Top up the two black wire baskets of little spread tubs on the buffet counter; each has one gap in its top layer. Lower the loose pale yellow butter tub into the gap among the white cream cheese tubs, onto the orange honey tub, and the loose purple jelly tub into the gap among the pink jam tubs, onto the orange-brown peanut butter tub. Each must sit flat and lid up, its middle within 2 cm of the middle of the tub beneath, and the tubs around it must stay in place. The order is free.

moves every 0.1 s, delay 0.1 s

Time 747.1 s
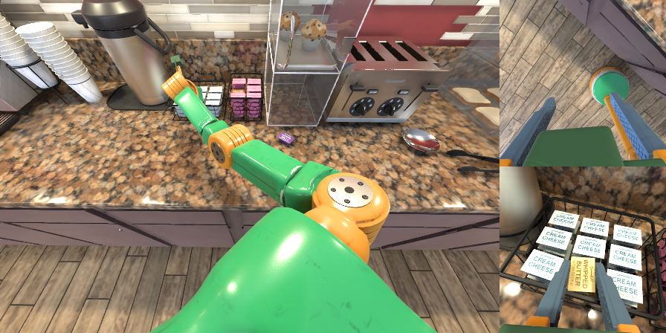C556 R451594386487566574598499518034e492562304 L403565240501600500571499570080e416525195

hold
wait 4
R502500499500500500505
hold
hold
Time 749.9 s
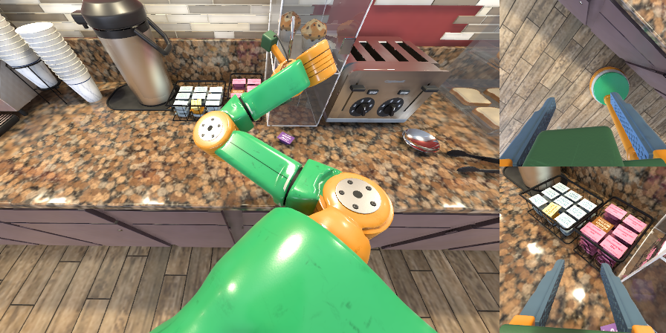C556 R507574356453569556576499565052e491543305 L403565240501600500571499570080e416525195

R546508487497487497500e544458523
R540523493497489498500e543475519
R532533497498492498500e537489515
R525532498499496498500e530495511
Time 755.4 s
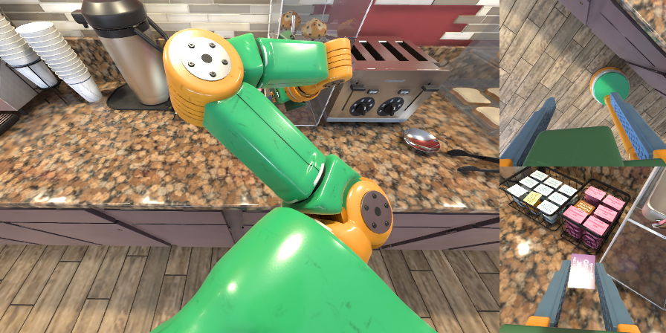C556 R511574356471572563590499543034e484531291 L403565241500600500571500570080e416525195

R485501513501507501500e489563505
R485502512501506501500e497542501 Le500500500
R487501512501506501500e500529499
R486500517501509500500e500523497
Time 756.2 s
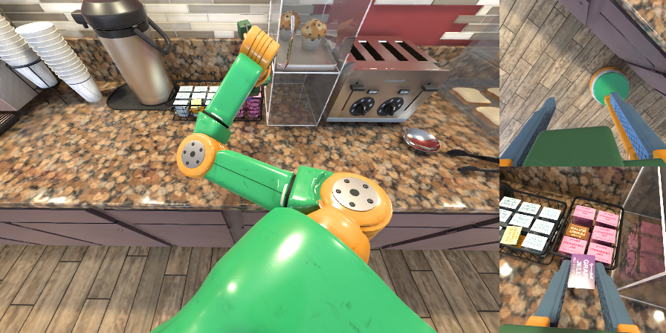C556 R495574374493573568599499511034e484558296 L403565241500600500571499570080e416524195

R491501543502509501500
R494500539502504501500
R496498533
R498498522502500501500
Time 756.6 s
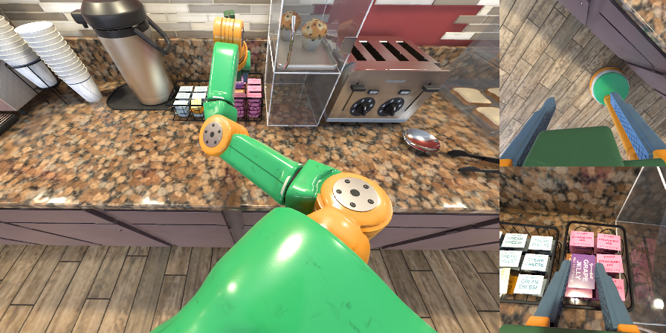C556 R491575392502573568600498499034e493553306 L404565240500600500571499570080e416525194

R500499509
R501499502
hold
hold
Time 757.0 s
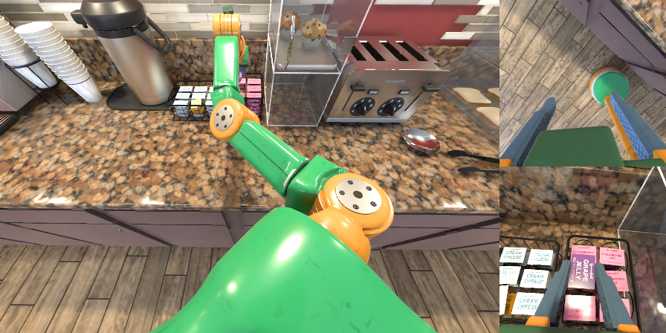C556 R490574396501572570600499499034e494552308 L404565240500600500571500570080e416525194

R504510498
R505519498
R503520498
R502518498
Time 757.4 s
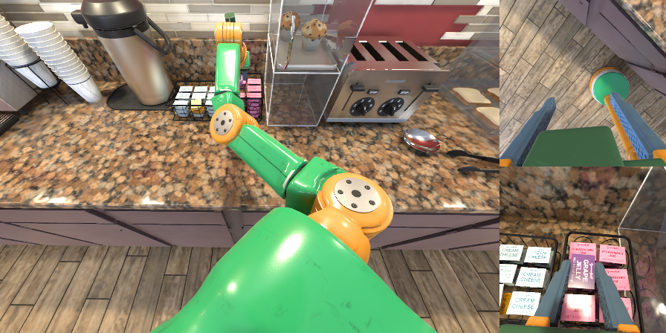C556 R491580396501572570600500499034e494556307 L404565240501600500571500570080e416525194

R502515498
R501511498
R501507498
R501505499
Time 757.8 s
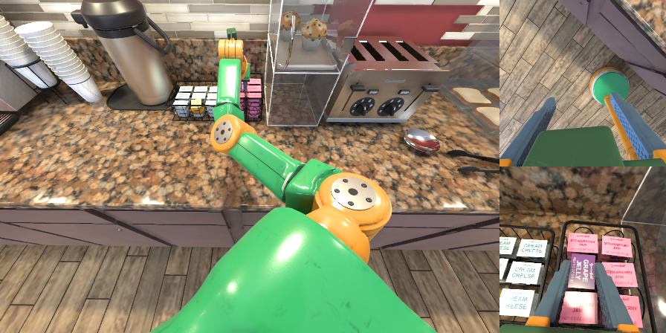C556 R491586396501572570600499499034e493560306 L404565240501600500571500570080e416525194

hold
hold
hold
R501501500
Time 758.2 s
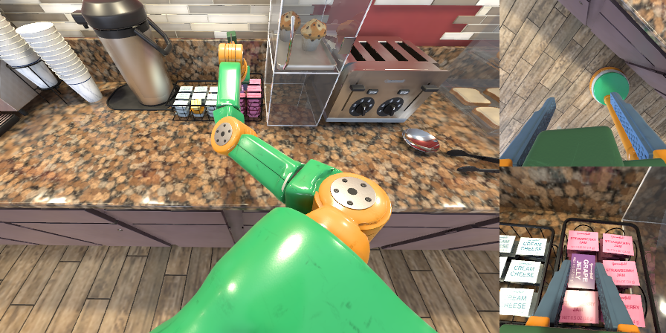C556 R491586396501572570600499499034e493560306 L403565240501600500571499570080e416525195

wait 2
L501500500
R501501500500500500515
R501501500500500500505
hold
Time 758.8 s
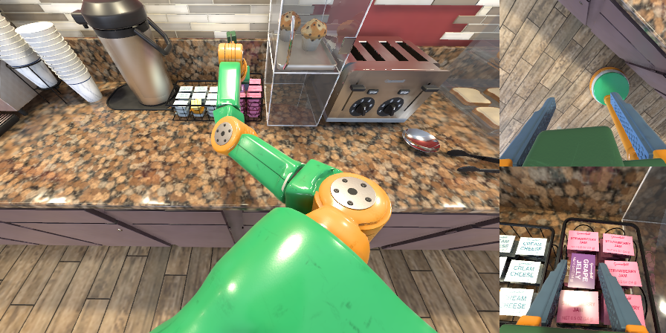C556 R491586396501572570600499499039e493560306 L403565240501600500571500570080e416525195

R501496499
R502490497
R502484497
R501479498
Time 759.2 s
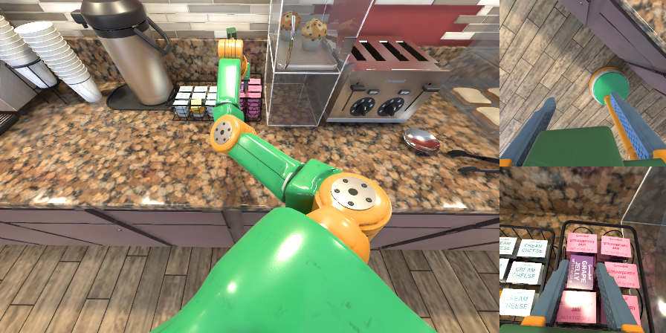C556 R491583395501572570600499499039e493558306 L404565240501600500571500570080e416525194

R501475494
R501474488500499500512
R501478476
R501485463500500500525
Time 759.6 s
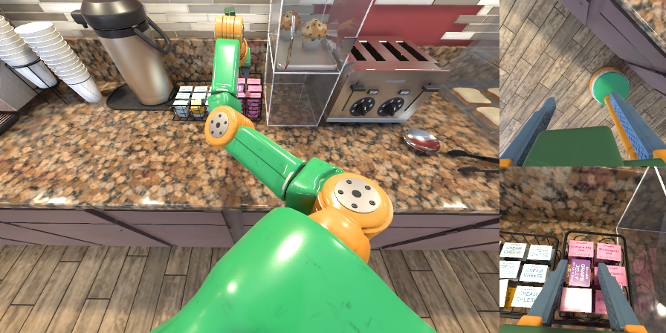C556 R491572390501571570600499500051e490554304 L403565240500600500571500570080e416525194

R501491457e483513477
R500494458499501500512e489518480
R500497464e494516486
R501499471e498513491
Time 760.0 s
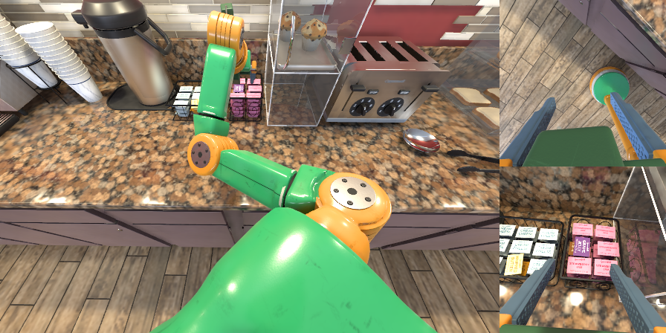C556 R491568373501571571600500499080e484561295 L403565240501600500571500570080e416525195

R501500483
R501501494
hold
hold
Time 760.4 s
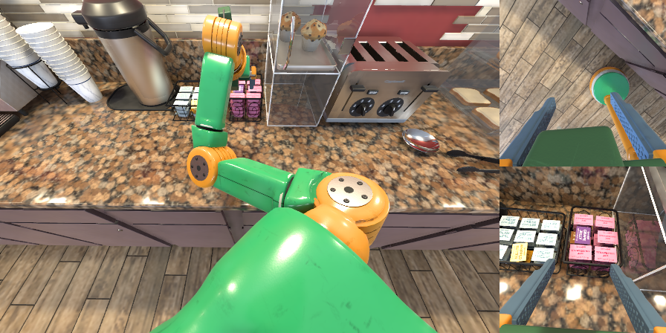C556 R491569368501572570600500499080e484563293 L403565240501600500571500570080e416525195

hold
hold
hold
R502500500
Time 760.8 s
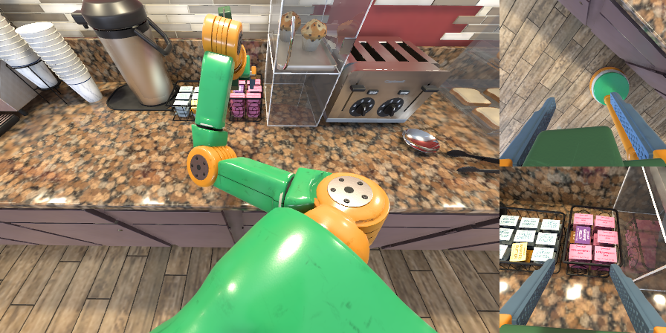C556 R491569368501572570600499499080e484563293 L403565240501600500571499570080e416525195

hold
hold
hold
hold
